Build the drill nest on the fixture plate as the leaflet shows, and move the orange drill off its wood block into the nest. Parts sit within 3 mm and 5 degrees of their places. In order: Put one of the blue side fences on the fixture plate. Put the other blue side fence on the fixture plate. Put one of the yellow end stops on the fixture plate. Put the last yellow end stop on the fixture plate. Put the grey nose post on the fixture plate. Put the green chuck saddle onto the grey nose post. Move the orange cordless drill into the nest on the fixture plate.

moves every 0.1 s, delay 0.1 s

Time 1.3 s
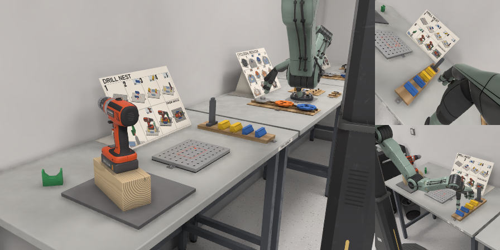C517 R600585650497600501408497539116t519487648i527625649m505626650r484626645e597550569

hold
Rm500498500
Ri497500500m500477498r500488501
Ri495500500m501448482r500451492
Ri493500499m502436455r502430465
Rm502455450r503441438
Rm502481465r503473446
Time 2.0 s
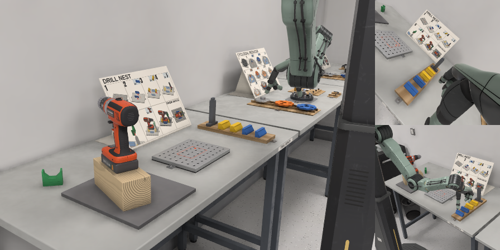C517 R601585650497600501408497539083t519487647i520622650m507557608r486553609e597550569

Rm501496487r501495471
Rm500498492r500500491
Rm500500494
Rm500500496r500500499 B499500496
B496500485
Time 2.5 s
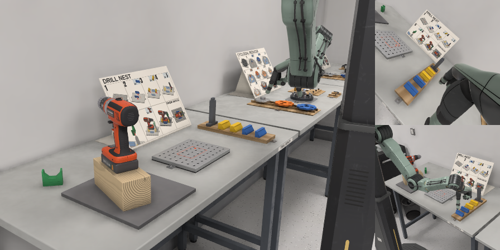C517 R601585650497600501408497539081t520487647i520621650m508553590r487548580e597550569

B493500471
R503500499 B491500459
B489501450
B487501445
B487501447
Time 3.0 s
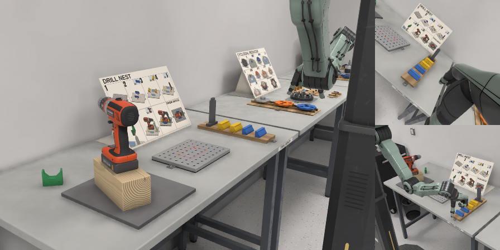C517 R626586644498600501414497552081t520487647i520621650m508553590r487548580e608550565

B488501452
B490500459
B493500470
B497500484
R497500501
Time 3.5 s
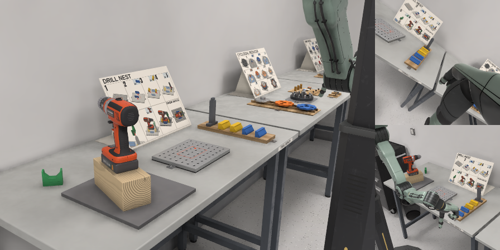C517 R652585634497600502423497564081t520487647i520621650m508553590r487548580e624550558

hold
hold
hold
hold
R494495501500503500500t500502500i500499500
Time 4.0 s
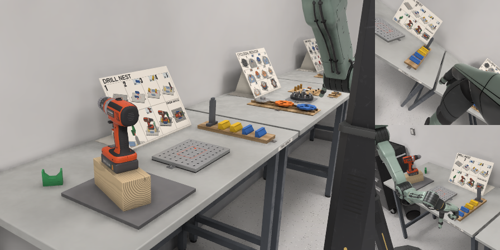C517 R652586634498600502423497564081t520487647i520621650m508553590r487548580e624551558

R485491502500507500500t500505501i500495500
R474495504500512500500t500508501i500493500
R465503506500517500500t500508501i500496499
R457510507500522500500t500506500
R452515509500524500500t500505500i500502499
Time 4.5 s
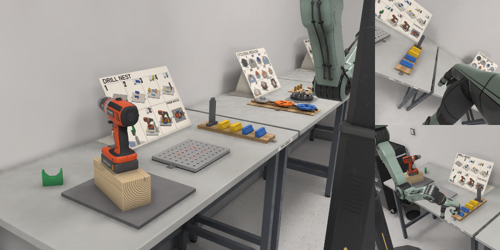C517 R639585637498600502439497580067t520496649i520611651m508553590r487548580e616557554

R450518509501524500500t500501500i500501500
R449519509501525500500t500507501i500492501m500500498r500500499
R449519509501525500500t500502500i500499500m500499500r500501500
R449519509501525500500t500505500i500497500m500500499
R451519510501524500500t500512500i500491500m500500497r500501497
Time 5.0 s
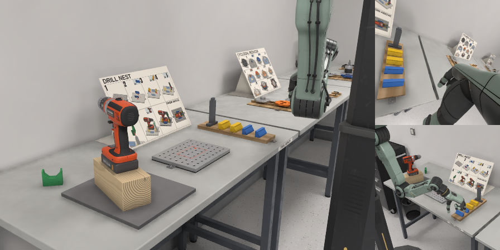C517 R609595643500600503488497599059t520503649i520609651m508552589r486549579e591569538

R452519510501523500500t500498500i500502500m500500501r500499500
R454519509500523500500i500505499m500500502r500499501
R455518508500523500500m500500502
R455519508501522500500
R454520507501522500500
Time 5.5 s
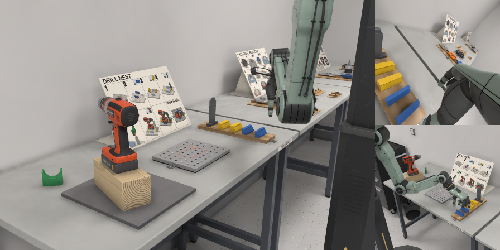C517 R587605648501600502528497596061t520501649i520610650m508552590r487548580e582571534

R457522507500520500500
R463523507500517500500
R474521505500513500500
R487517502500507500500
R495511500
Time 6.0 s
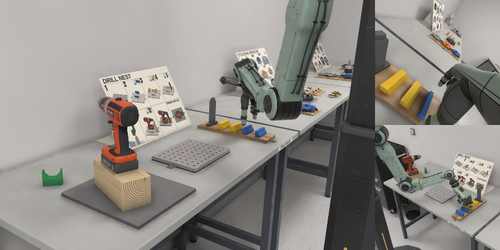C517 R568617651502600502557497582062t520501649i520611650m508552590r487548580e573569539

R499504500
hold
R500500500
Rt500499500i500498500
R500504500t500502500i500495500
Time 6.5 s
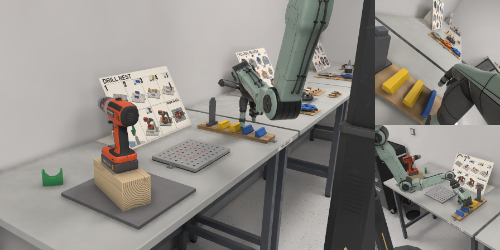C517 R567619651502600502557497582062t520501649i520611650m508552590r487548580e573569539

R500511499t500506500i500492500
R500515499t500510500i500490500
R499514500t500510499i500490500
R499510500t500510499i500494500
R500506500t500498500i500499500
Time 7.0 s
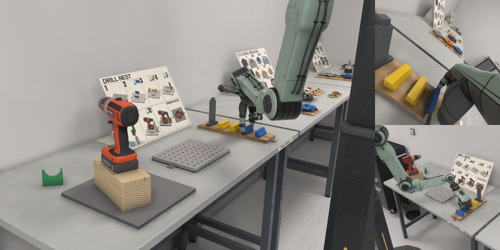C517 R567625651502600502557497582047t520510649i520599650m508552590r487548580e573569539

R501504500t500502500i500495500m500500499r500500499
Rt500508501i501490500m500500496r500500497
Rt500513500i501487499r500500496
Rm500500496r500500496
Rt500514499i501487499m500500496r500500496
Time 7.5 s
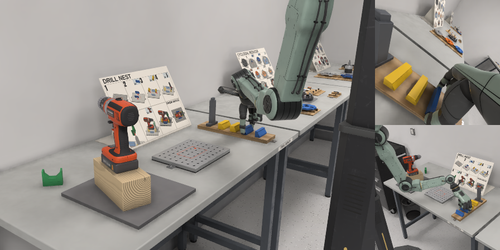C517 R567626651502600502557497582045t520510649i520597650m508553586r487548576e573569539

Rm500500496r500500497
R499496500m500500496r500501497
R499490500i501486499m500500496r500501497
R494485496
R487482490m500500497r500501497
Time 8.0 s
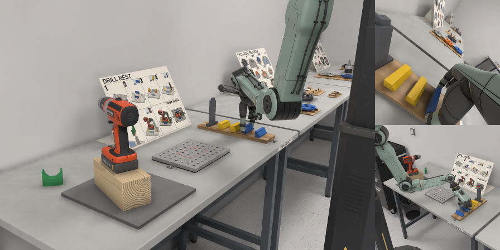C517 R567623651502600502557497582045t519511649i520597650m508553579r486549571e573569539

R476483481
R466486472m500501498r500501498
R459490468
R455493467m500501499r500502499
R453495466
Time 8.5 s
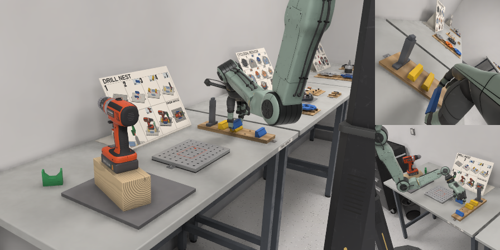C517 R550615638502600503557496582045t519511649i519597650m508554577r486550568e571571532

R452496464
R452498463
R452498463
R453497464
R455497465
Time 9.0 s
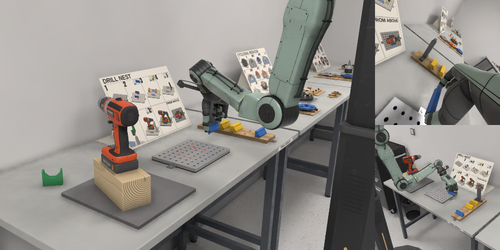C517 R522613616503600503557496582046t519511649i519597650m508554576r486552568e566572525

R457499467
R458502470499501501500
R461504472
R465506475
R474509482
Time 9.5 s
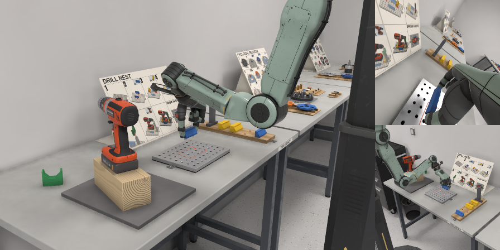C517 R500614599502600503558496582046t519511649i519597650m508554576r486552568e557570525

R485511490
R494509496
hold
R500501500
hold
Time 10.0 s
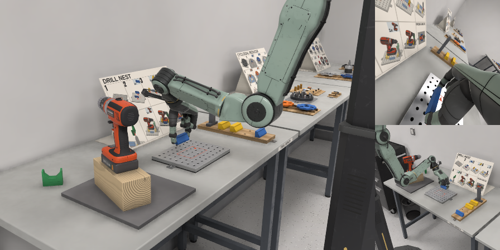C517 R496618597502600503558497582046t519511649i519597650m508554576r486552568e555570524

hold
R500502500500499500500
R501506500
R501510500
R501512500t502514500
R501511500
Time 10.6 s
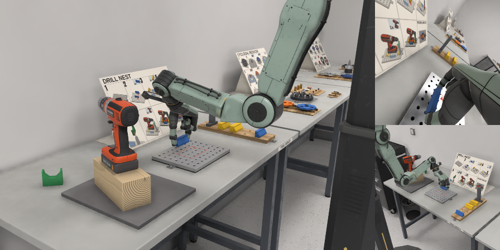C517 R496621597502600502557497582046t519511649i519597650m508554576r486552568e556570524

R500508500
R499504500
hold
hold
R500502500t501509499i501490499
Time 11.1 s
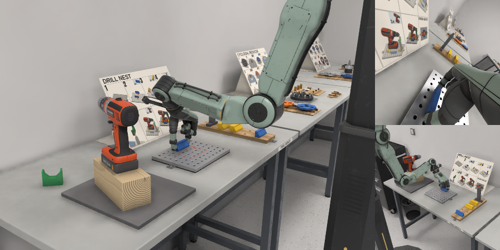C517 R496624597502600502557497582046t520511649i519597650m508554576r486552568e556570524

R500504500t500503500i500497500
Rt500499500i500501500
hold
Rt500499500i500501500
hold
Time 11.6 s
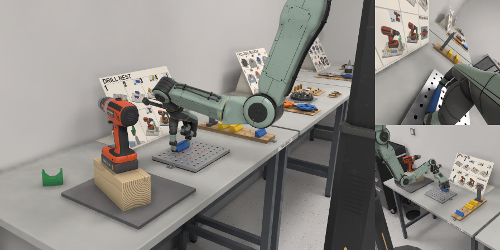C517 R496625597502600502557497582048t520509649i519599650m508554576r486552568e556570524

Rt500497500i500503500
Rt500494500i500510500m500499504r500498504
R500498500t500491500i500512500m500498508r500499506
R501495500m500498509r500499506
R501487501t499497500m500500507r500499506
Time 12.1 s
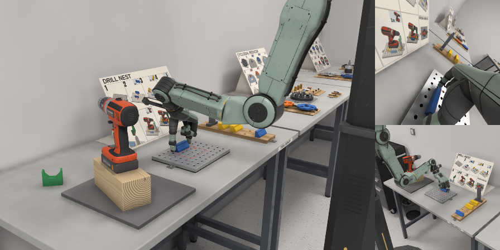C517 R496625597502600503557497582058t520503649i519608650m508553580r487550571e556570524

R504479503t499500500m500501505r500498505
R515474510499500498500t500501500r500498505
R529475517497500495500m500500502
R540481523495500493500
R547488527495500492500m500500501
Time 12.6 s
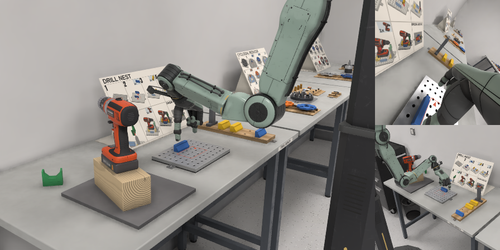C517 R503614601505600501557497582063t519501649i519611650m508553589r487548579e558570525

R549493529495500492500
R550496530495500492500
R549498530495500492500
R549498530495500491500
R550498529496500491500
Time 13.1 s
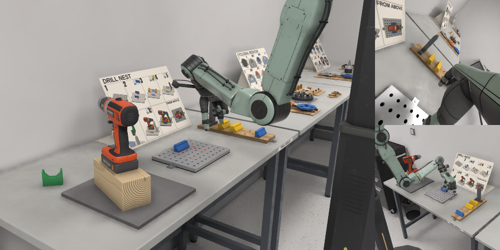C517 R534610617520597489556498583062t519501649i519611650m508553589r487548580e562570533

R551499528496500491500
R550500529496500491500
R548502530496500492500
R548505529496500492500
R547508527496500492500
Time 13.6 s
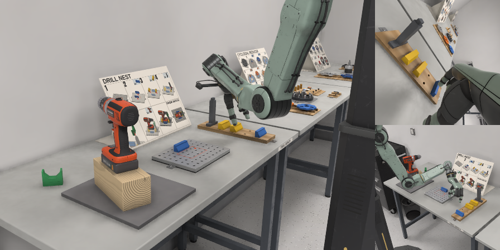C517 R559610631533592480556498583062t519501649i519611650m508553589r487548580e565568540

R541513523496500493500
R531516519498500494500
R518518511499500496500
R507517505
R501511502
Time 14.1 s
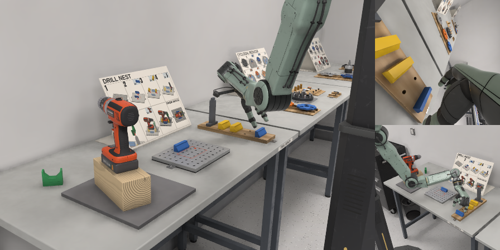C517 R579616642542587473556498583062t519501649i519611650m508553589r487548580e567565549

hold
hold
hold
R499507500i500499500
R499513500t500504500i500495500
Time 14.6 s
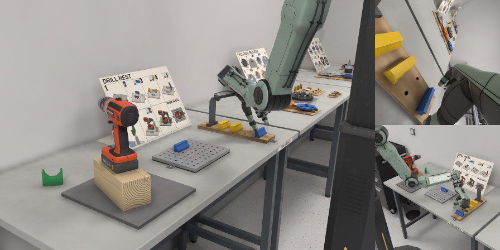C517 R580619643543587474556497583062t519501649i519611650m508553589r487548580e567565549

R499514499t500507500i500492500
R500512499t500510500i500490500
R500509499t500510500i500490500
R500505500t500510500i500490500
Rt500503500i501500500
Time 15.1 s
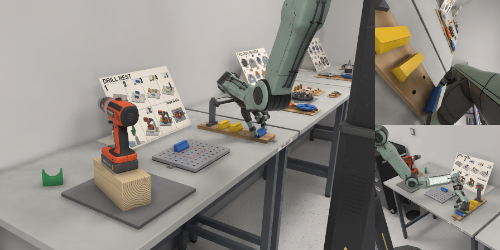C517 R579626642543586474556497583047t520510649i519600650m508553589r487548580e567565549

R500501500i501496500m500500499r500500499
Rt501507500i501491500m500500496r500500497
R500501500t501510499i501486499r500500496
Rt501511499i501488499m500500496r500500496
Rt501513499i501486499m500500496r500500497
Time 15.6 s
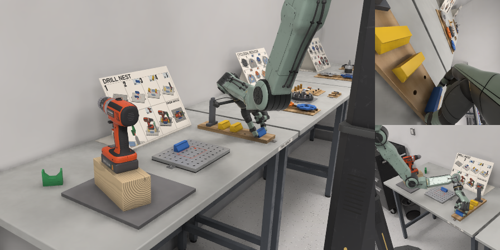C517 R579626642543587474556497583045t519512649i519598650m508553586r487548576e567565549

Rt501514499m500500496r500500497
R500499500m500500496r500501497
R500494500m500500496r500501497
R499487500500499500500r500501497
R495482497500494500500m500500497r500501497
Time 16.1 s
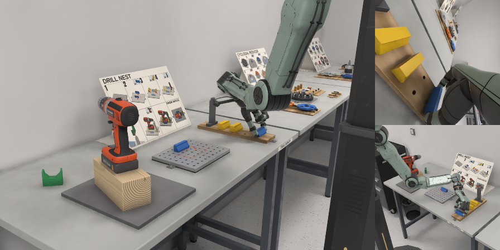C517 R579623643543587474556497583044t520512649i519598650m508553579r487549571e567565549

R490481493500488500500
R485484490500482500500m500501498r500501498
R481489488500477500500
R479494487500474500500m500501499r500502499
R480496486500473499500
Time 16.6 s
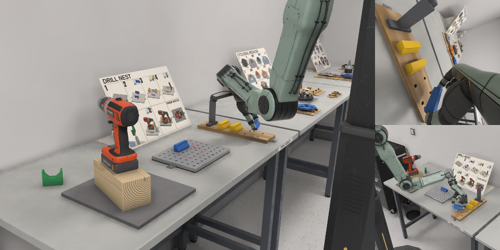C517 R572616639549587489527497596045t520512649i519598650m508554576r486551568e570569538

R480498486500473500500
R480499486500474501500
R480499485500474500500
R481499484500473500500
R481499484500473501500
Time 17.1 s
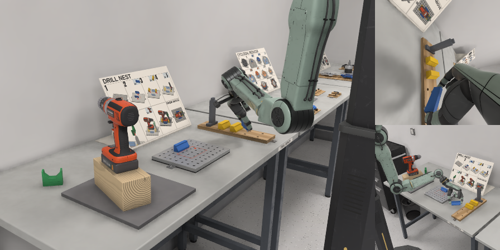C517 R560615632549586515476497597045t520512649i519598650m508554576r486552568e576573519

R482499485500473501500
R482499484500473501500
R482499483499473501500
R483500483499473501500
R484500483500473501500
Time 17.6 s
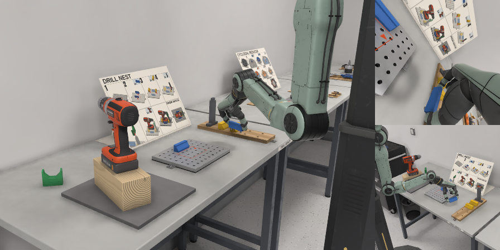C517 R549614624535586536431497573045t520512649i519598650m508554576r486552568e582574505

R484500482500473500500
R484499482499473500500
R485499481499473501500
R485498481499473501500
R485498480499473501500
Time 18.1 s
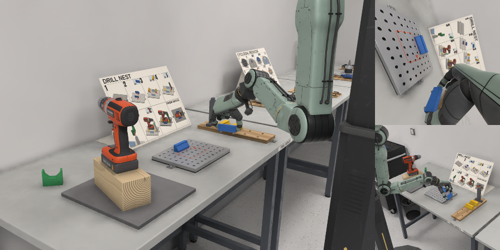C517 R539613613513586549404497529045t520512649i519598650m508554576r486552568e583573499

R485499478499473501500
R486500477499473501500
R487500476499473500500
R487500475499473500500
R486500475498473500500
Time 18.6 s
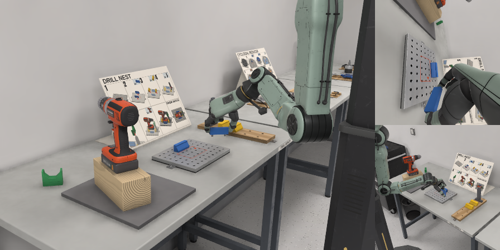C517 R530612600487586550402498478045t520512649i519598650m508554576r486552568e582573499

R486499476498473500500
R486499477499474500500
R486501478499475500500
R487504479498476500500
R489506481498478500500
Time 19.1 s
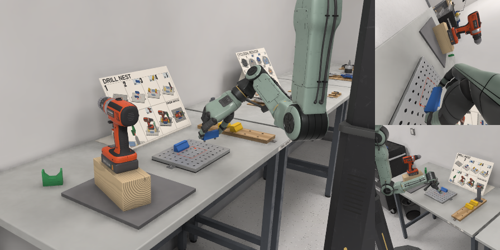C517 R520613585464586536427498432045t520512649i519598650m508554576r486552568e581574506

R490509484499480500500
R492513489499486500500
R495514494499492500500
R499509497
hold
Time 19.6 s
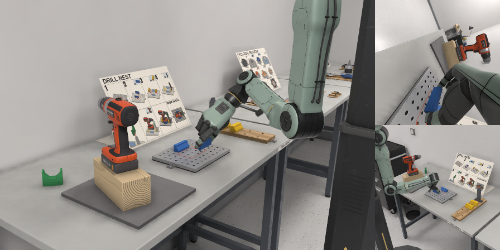C517 R517618579457586526444497417045t520512649i519598650m508554576r486552568e580574510

hold
hold
R499504502
R498509502
R499512501
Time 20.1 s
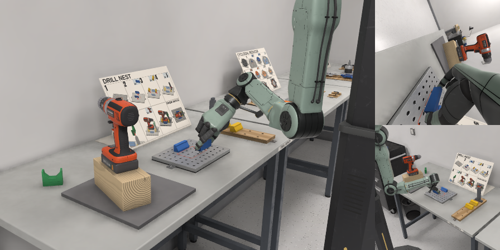C517 R517620579457586526444497417045t520512649i519598650m508554576r486552568e580574510

R499512501
R500509500
R500506500
hold
hold
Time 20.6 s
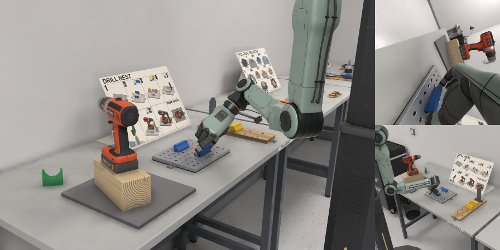C517 R516625580457586526444497417045t520512649i519598650m508554576r486552568e580574510

hold
R500502500t500507500i501493500
R500504500t499500500i500499500
R500503500t500499500i500501500
hold
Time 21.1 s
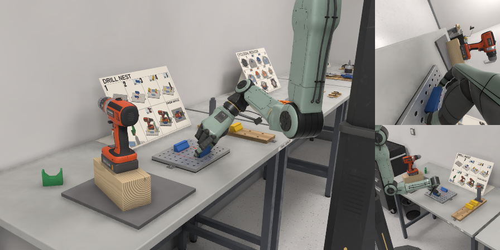C517 R516626580457586526444497417047t519511649i519599650m508554576r486552568e580574510

Rt500499500i500501500
Rt500499500i500501500
Rt500495500i500505500m500500501r500500501
Rt500493500i500509500m500499506r500498505
R500499500t500493500i500508500m500498509r500499506
R500495500t500496500m500498509r500499506
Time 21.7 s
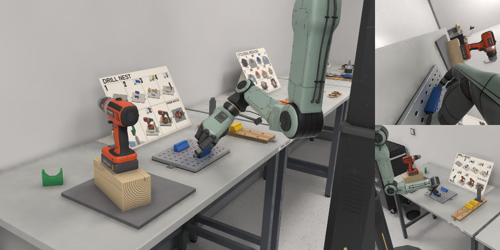C517 R516626580457586526444497417057t519505649i519607650m508553580r487551571e580574510

R501485501t500499500m500500507r500499506
R501475505r500498505
R500468519r500498504
R498466535m500500501
R498468548m500500501
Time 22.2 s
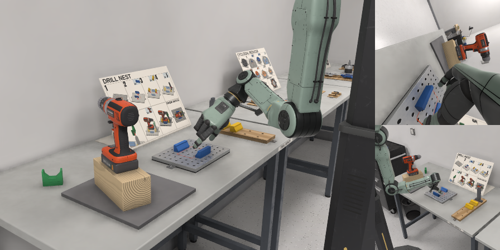C517 R517616583457586526444497417060t519503649i519609650m508553588r487549579e579574514

R499471554
R501472556
R501474556
R501479552
R501486546
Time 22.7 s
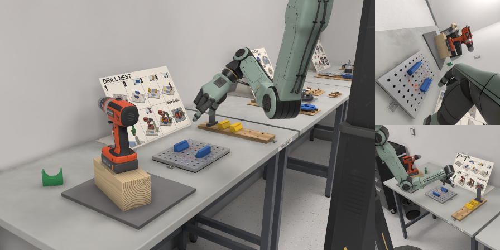C517 R516598615457586526444496417060t519503649i519609650m508553589r487548579e572566549

R500497532
R499506518
R499507506
R500502501
hold
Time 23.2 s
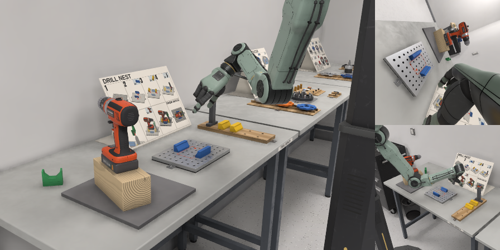C517 R516598627457586525444496417060t519503649i519609650m508553589r487548579e571562557

hold
hold
R500505500e500504500
R500512500e500512501
R500519499e500519500
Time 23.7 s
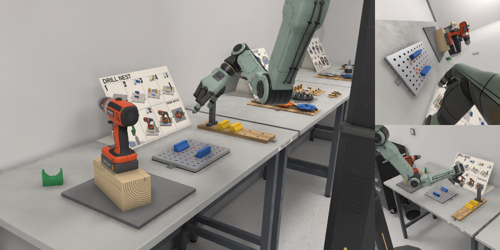C517 R516599627457586526444497417060t519503649i519609650m508553589r487548579e571562557

R500524500e500521500
R500525500e500521500
R500522500e500520500
R500519500e500519500
R500518500e500519501
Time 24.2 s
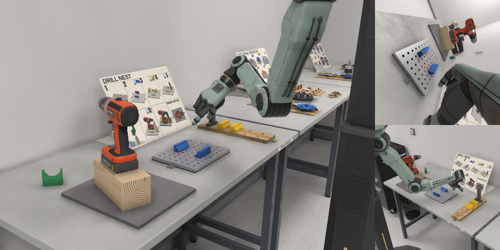C517 R516611627457586526444497417060t519503649i519609650m508553589r487548579e571573557

R500517500e500520501
R500513500e500519502
hold
hold
hold
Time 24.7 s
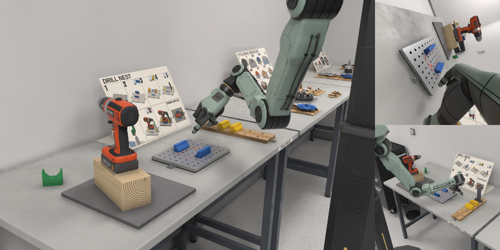C517 R516619627457586526444497417060t519503649i519609650m508553589r487548579e571583557

R500501499
hold
R500498501t500501500
R502491503501500501500
R506485508504500501500
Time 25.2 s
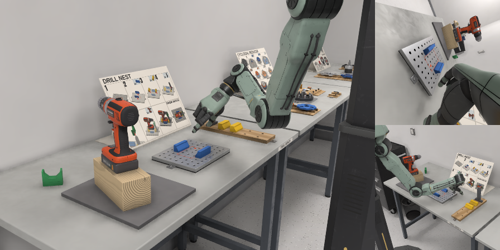C517 R516618628457586526444497417059t519503649i519609650m508553589r487548579e571582557

R515487519509500503500
R523491530513499505500
R529496539513500505500
R530499543509500503500
R526500538502500500500
